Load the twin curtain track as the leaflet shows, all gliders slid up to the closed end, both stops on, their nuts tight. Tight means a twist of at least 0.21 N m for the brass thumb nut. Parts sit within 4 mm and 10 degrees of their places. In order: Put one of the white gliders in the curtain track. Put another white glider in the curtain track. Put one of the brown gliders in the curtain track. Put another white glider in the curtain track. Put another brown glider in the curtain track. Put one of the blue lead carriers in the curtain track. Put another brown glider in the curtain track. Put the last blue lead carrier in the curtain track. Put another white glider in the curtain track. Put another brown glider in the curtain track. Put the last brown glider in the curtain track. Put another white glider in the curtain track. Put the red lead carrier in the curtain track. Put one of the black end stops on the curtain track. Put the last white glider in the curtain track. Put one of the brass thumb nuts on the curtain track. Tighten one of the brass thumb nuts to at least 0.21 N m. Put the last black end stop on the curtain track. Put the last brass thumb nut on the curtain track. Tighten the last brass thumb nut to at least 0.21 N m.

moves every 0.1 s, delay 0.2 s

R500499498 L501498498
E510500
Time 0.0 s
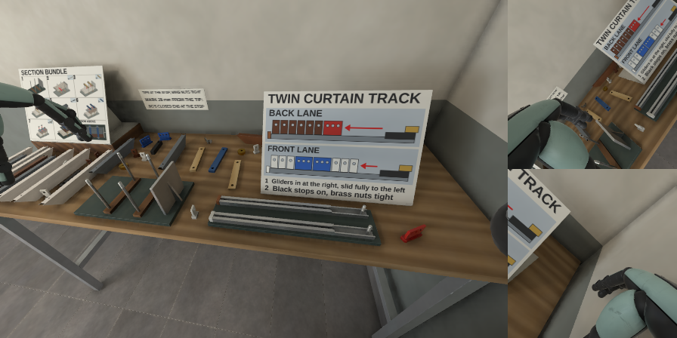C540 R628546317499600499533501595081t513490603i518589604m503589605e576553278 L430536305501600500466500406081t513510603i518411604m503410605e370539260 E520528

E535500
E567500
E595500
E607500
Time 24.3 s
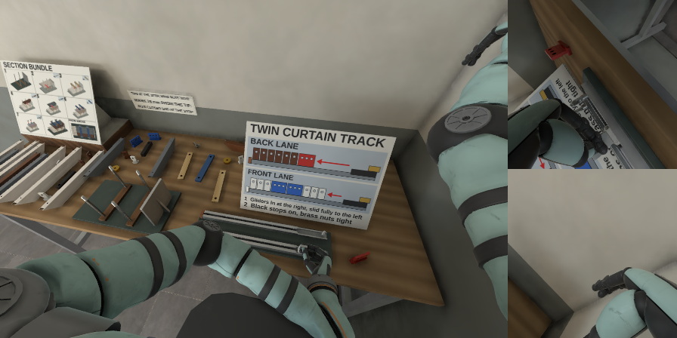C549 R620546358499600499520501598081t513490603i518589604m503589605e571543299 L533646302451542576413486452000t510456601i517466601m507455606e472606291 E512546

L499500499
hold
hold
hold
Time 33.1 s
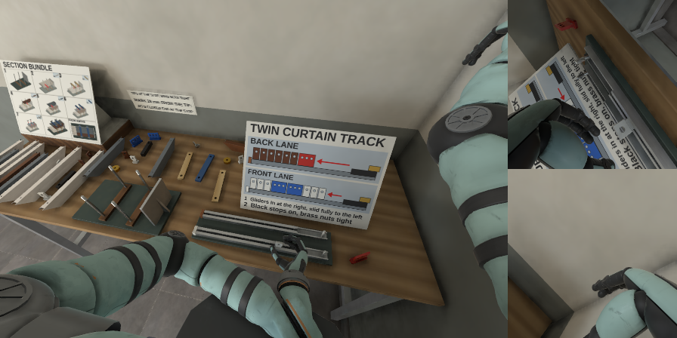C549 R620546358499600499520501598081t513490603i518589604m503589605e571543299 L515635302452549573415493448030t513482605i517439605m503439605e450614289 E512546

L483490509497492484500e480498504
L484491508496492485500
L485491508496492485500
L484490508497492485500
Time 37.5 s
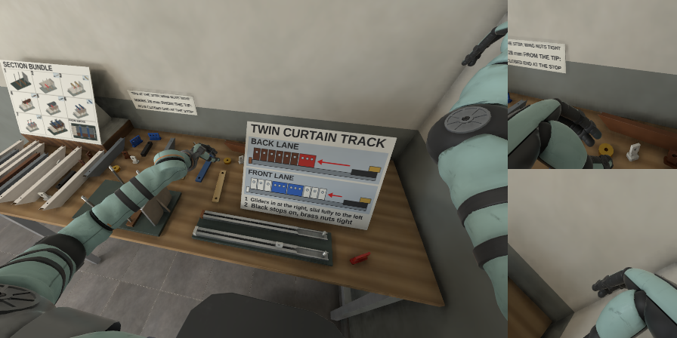C549 R620546358499600499520501598081t513490603i518589604m503589605e571544299 L467627378568566531541500409021t513478604i517444605m503443605e401603283 E512546

L516515535
L519518541
L519518539
L521517527
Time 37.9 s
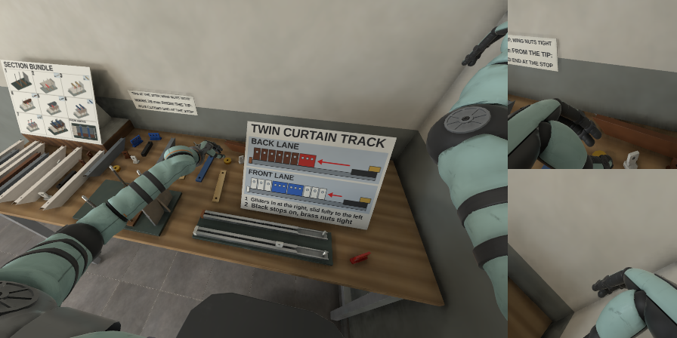C549 R620546358499600499520501598081t513490603i518589604m503589605e571544299 L471632388569566531541500409022t513478604i517444605m503443605e407604289 E512546

L523516514
L520512504
L516507500
L509503499
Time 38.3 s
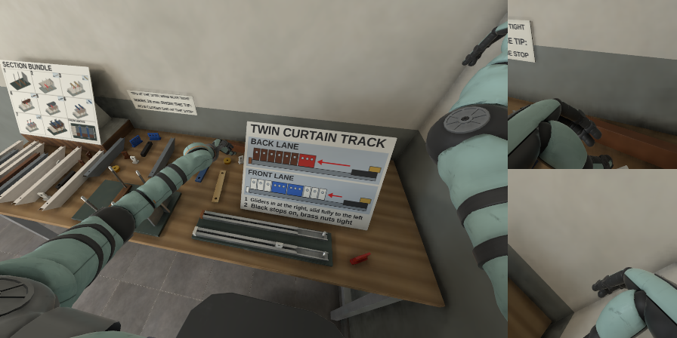C549 R620546358499600499520501598081t513490603i518589604m503589605e571544298 L480640398569566531541500409022t513478604i517444605m503443605e421603298 E512546

L503500499
hold
hold
hold
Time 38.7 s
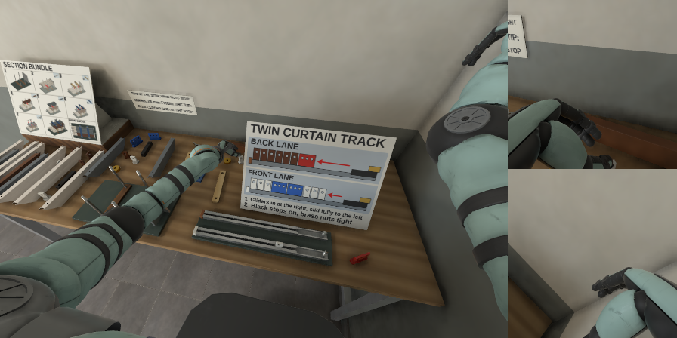C549 R620546358499600499520501598081t513490603i518589604m503589605e571544299 L483642399568566531541500409022t513478604i517444605m503443605e426604299 E512546

hold
hold
L499497498
hold
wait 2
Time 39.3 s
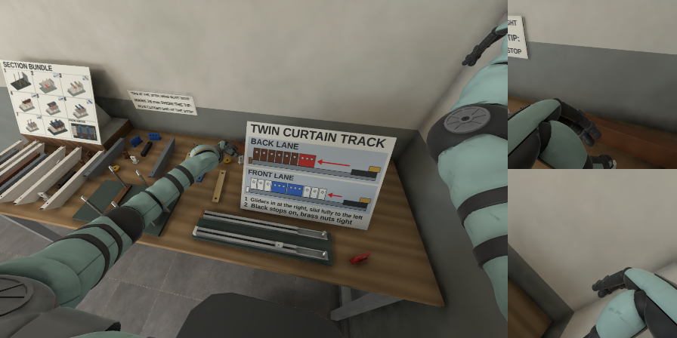C549 R620546358499600499520501598081t513490603i518589604m503589605e571544299 L483641398568566531541500409022t513478604i517444605m503443605e426604299 E512546

L502501498
L504504498
L506508497500499500500
L508510497
L507510497
